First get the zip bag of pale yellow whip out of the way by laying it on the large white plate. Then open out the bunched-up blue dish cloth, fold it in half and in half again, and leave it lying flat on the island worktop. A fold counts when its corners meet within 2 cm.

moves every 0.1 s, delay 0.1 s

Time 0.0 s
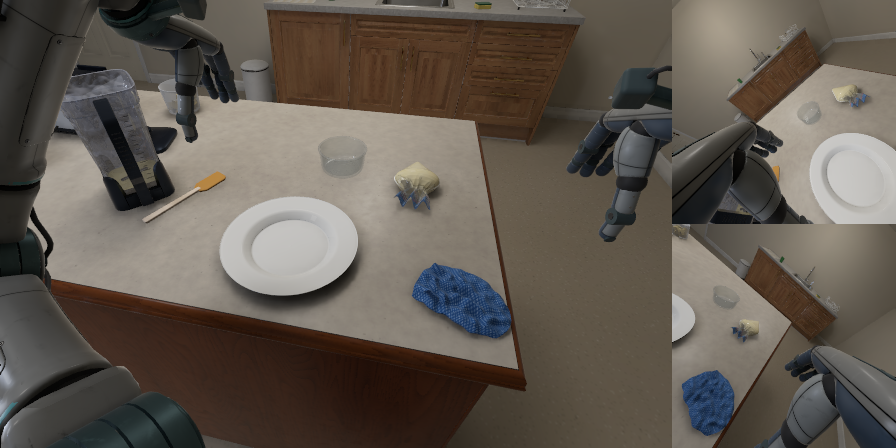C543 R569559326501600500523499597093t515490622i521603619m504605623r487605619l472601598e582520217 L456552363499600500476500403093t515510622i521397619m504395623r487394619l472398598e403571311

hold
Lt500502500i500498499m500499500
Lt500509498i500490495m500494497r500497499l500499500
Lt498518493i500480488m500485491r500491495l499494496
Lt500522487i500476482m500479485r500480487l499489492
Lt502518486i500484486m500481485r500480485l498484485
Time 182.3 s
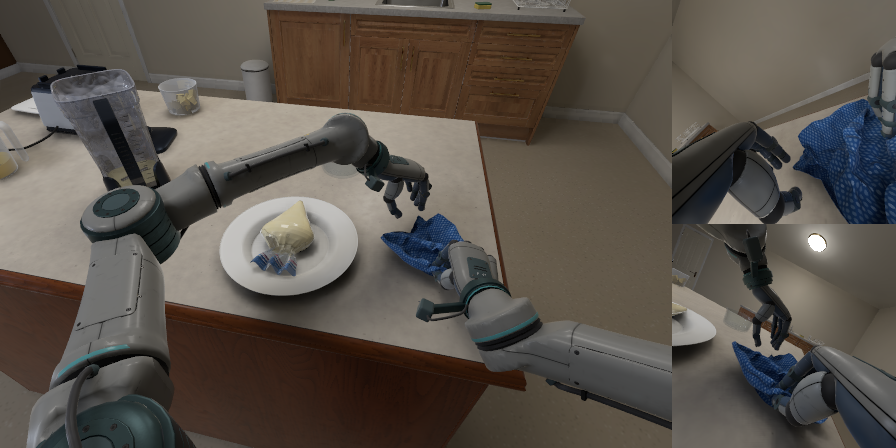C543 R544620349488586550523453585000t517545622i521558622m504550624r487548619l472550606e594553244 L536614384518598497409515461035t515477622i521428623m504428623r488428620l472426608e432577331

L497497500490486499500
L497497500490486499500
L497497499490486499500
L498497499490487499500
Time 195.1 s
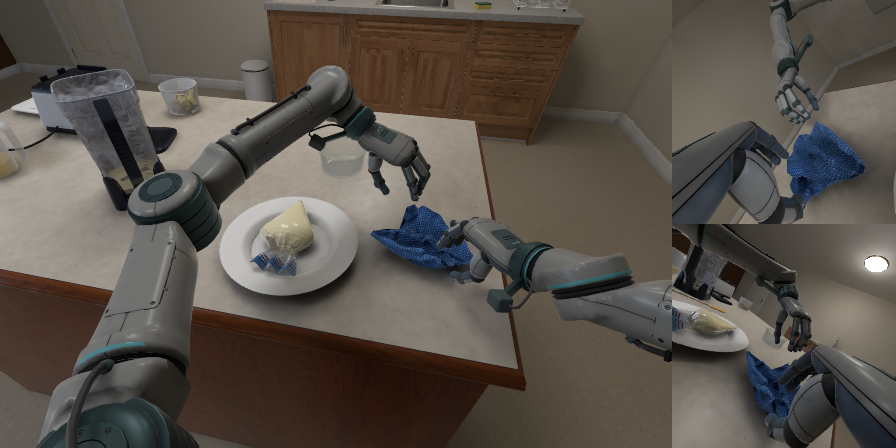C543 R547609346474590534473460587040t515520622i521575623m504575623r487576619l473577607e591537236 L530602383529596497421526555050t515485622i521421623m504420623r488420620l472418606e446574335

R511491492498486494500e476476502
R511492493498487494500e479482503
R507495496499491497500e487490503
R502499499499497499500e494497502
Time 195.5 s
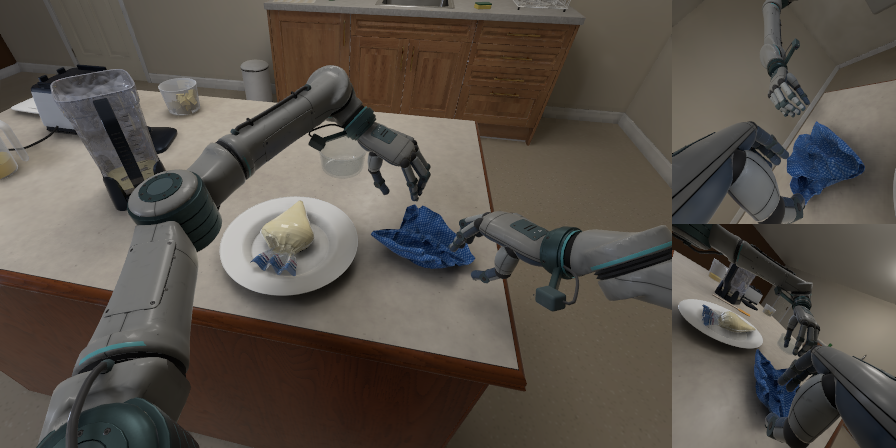C543 R552605343477594527452465581040t515520622i521575623m504575623r487576619l473577607e583530237 L530602383529596497421526555050t515485622i521421623m504420623r488420620l472418606e446574335

Re498499501
hold
Rt501500500
Rt515505501i500507500m500505501r500501500
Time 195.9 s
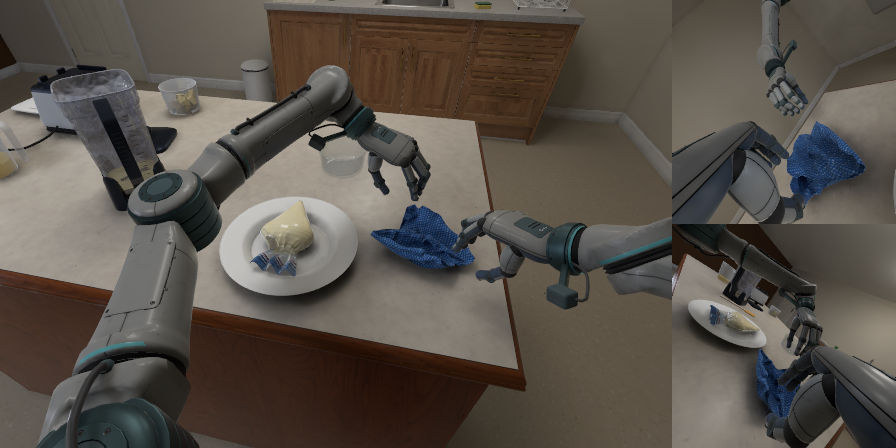C543 R552605343477594526451466580040t515520622i521575623m504575623r487576619l473577607e582529237 L530602383529596497421526555050t515485622i521421623m504420623r488420620l472418606e446574335

Rt540526494i502535493m500525501r499512501l499504499
Rt551547479i504554479m500548494r498528498l495515496
Rt536561463i505549474m500557482r496553483l491530487
Rt502562456i504532475m501543479r496551475l490536477
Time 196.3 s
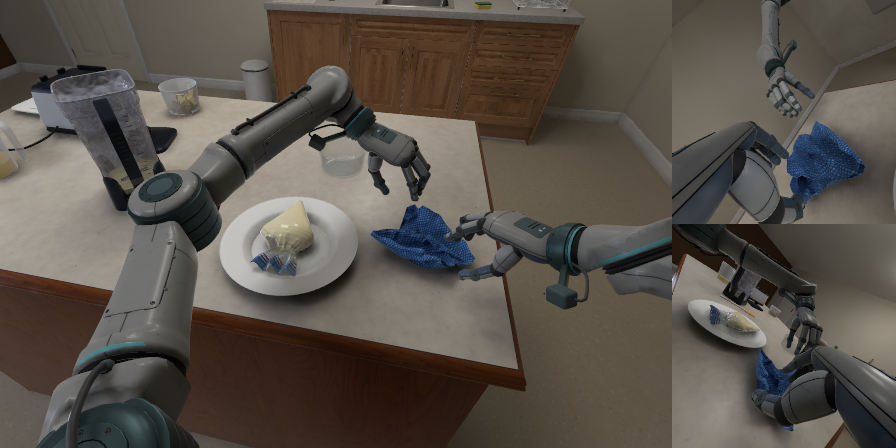C543 R552605343477594526452466581048t563552611i524618612m504611622r486596619l470587605e582529237 L530602383529596497421526555050t515485622i521421623m504420623r488420620l472418606e446574335

Rt488541469m501522485
Rt487520486m500510491
Rt493506497m500506494r500505494l499503497
R501502500t496502501m500505495l499502497
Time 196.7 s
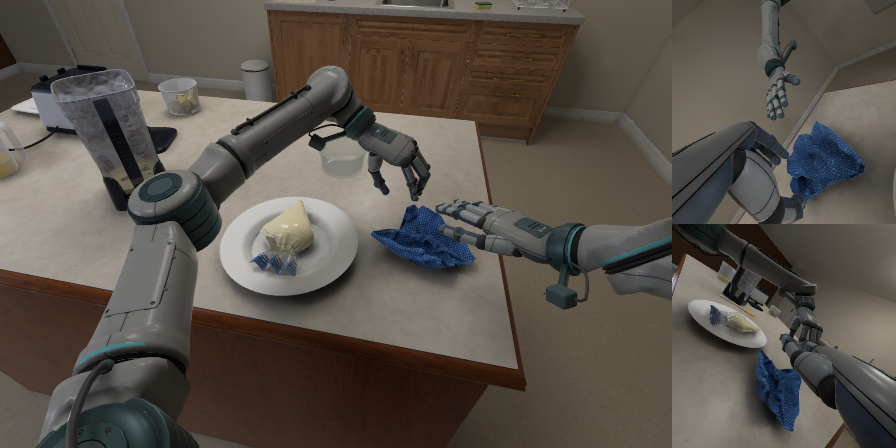C543 R552605343477594526452466581024t559603574i527640592m504644602r482639595l461618584e582529237 L530602383529596497421526555050t515485622i521421623m504420623r488420620l472418606e446574335

R505513503499498498500t497501500r500502498l499502497e495503509
R510526507498497495500m500502498l500501498e489506519
R511533509498497494500m500502498l500501499e489510521
R510533507499498494500
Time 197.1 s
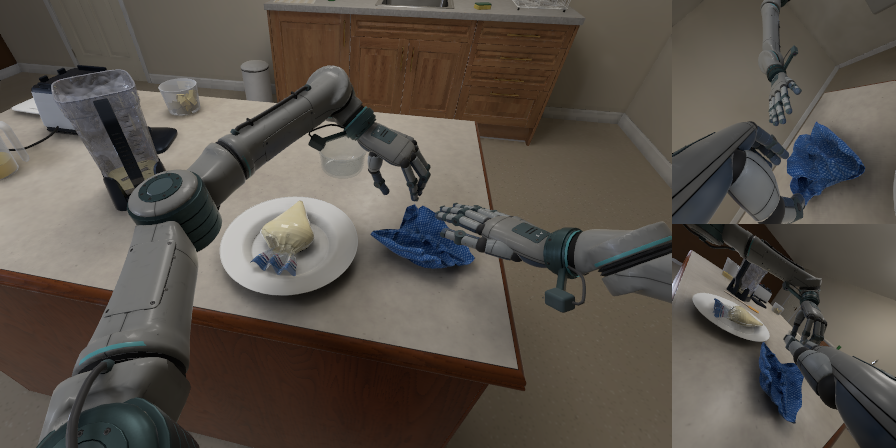C543 R555613344480595523448470580025t555604574i527640592m504648598r482642593l461620582e579532244 L530602383529596497421526555050t515485622i521421623m504420623r488420620l472418606e446574335

R508530504499499496500
R505526501499499497500
R501522499l500500499
R499519499
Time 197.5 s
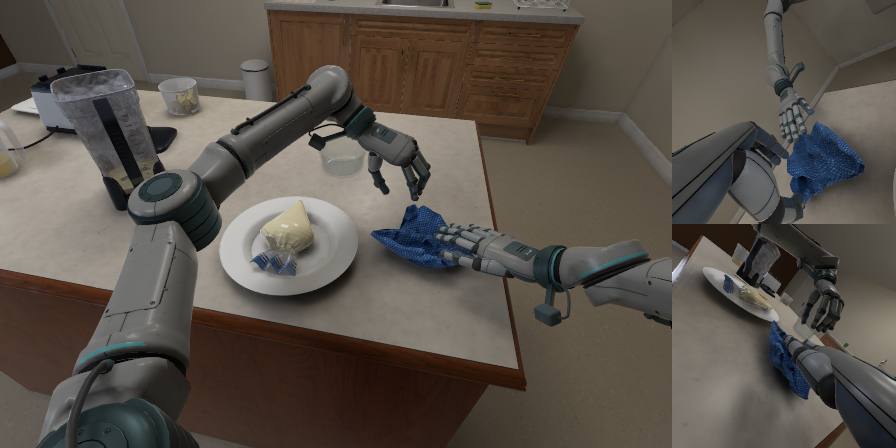C543 R558625346485597521444474579026t555604574i527640592m504650597r482642593l460620581e580538248 L530602383529596497421526555050t515485622i521421623m504420623r488420620l472418606e446574335

R499518499
R499518499
R499517499l500499500e510513502
R499514499
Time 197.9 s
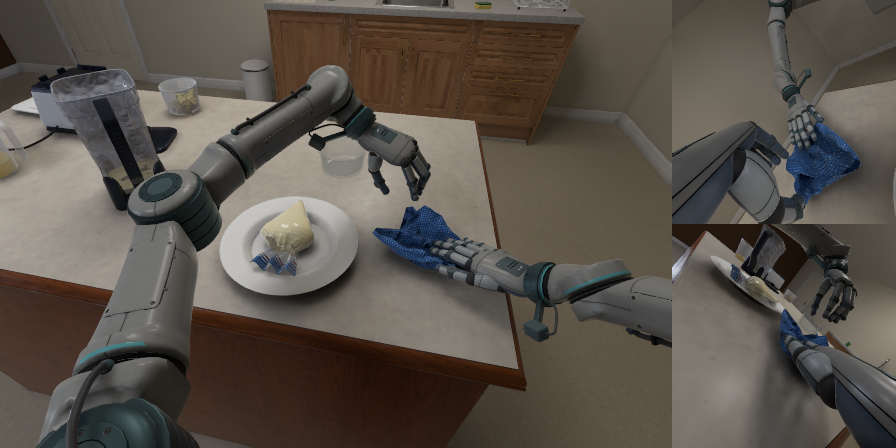C543 R558633345485597521444474579026t555604574i527640592m504650597r482642593l460621581e583543250 L530602383529596497421526555050t515485622i521421623m504420623r488420620l472418606e446574335

R500509499
hold
Rm500499502
hold
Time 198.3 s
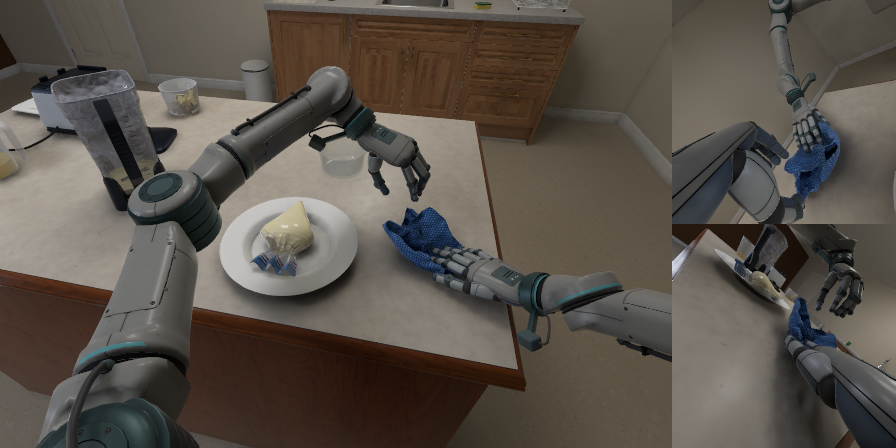C543 R558637345485597521444474579026t555604574i527640592m504651595r482642593l461620581e584545250 L530602383529596497421526555050t515485622i521421623m504420623r488420620l472418606e446574335

Rm500498502
hold
Rm500498502
hold
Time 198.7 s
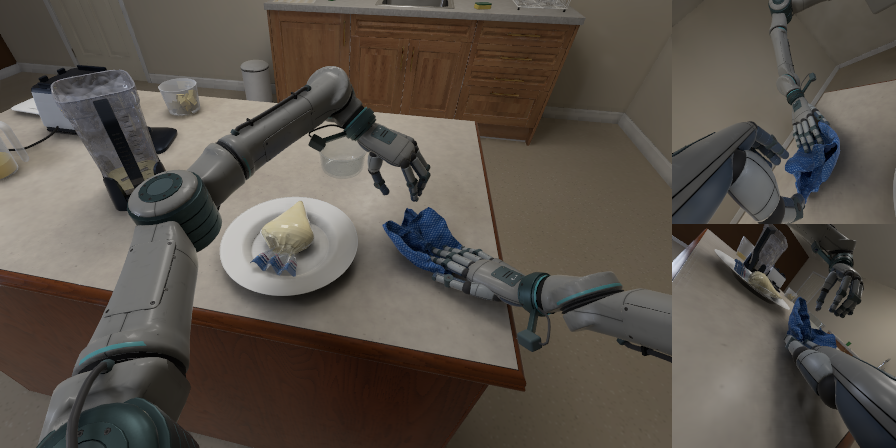C543 R557637345485597521444474579026t555604574i527640592m504650596r482642593l461620581e584545250 L530602383529596497421526555050t515485622i521421623m504420623r488420620l472418606e446574335

L500501500499500499500t500507500i500493500m500493500r500493500l500494498
Rm501498503 L501505498496503494500t500519500i500481497m500481500r500481500l500484494
L502510496492507490500i500482497m500481500r500484500
L502513495490509488500t500512500r500490499
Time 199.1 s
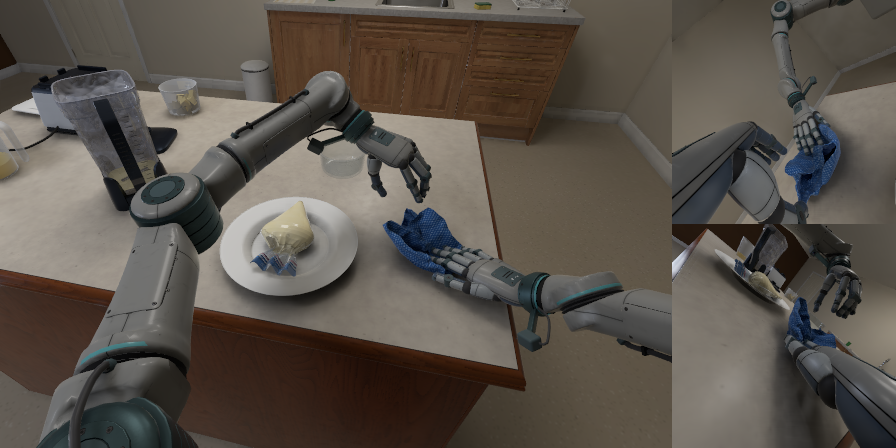C543 R558637345485597521444474579026t555604574i527640592m504650597r482642593l461620581e585545250 L531604382536593489426535557081t515500622i521405622m504404623r488405620l472405602e448577336

L503514496490508488500r500495499
Rm500498502 L504515495492507490500t500502500l500499499
L506516493494506493500
L507515493496503496500
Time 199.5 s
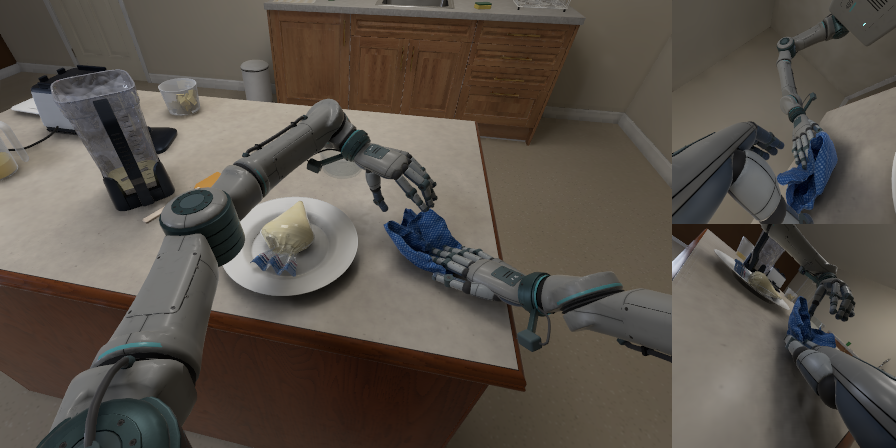C543 R558637345485597521444474579026t555604574i527640592m505650597r482642593l461620581e585545250 L533610378547584473440553559089t515504622i521401620m504400623r487400619l472402600e454583336

L507514494l500501501
L508513493
L509511492
L510506491l500499499e496506499
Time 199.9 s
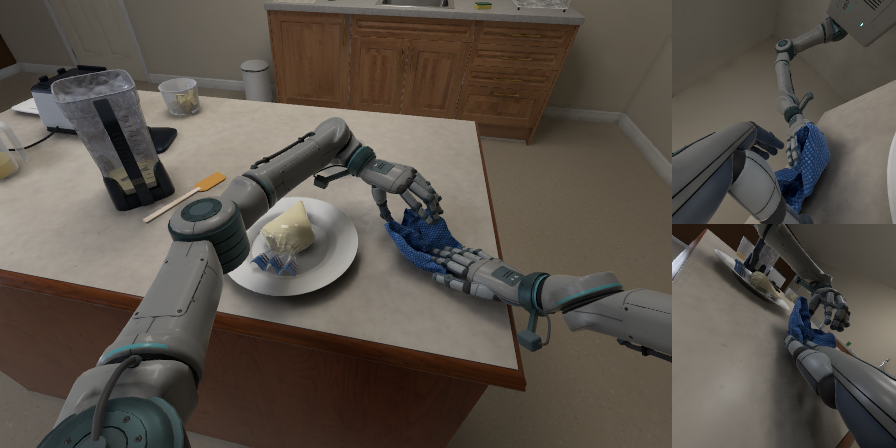C543 R558637345485597521444474579026t555604574i527640592m505650597r482642593l461620581e585545250 L536616375548583472440555559089t515505622i521401620m504400623r487400619l472403601e454586336

L511502490e497506500
L511500490
L511499490
L511498491
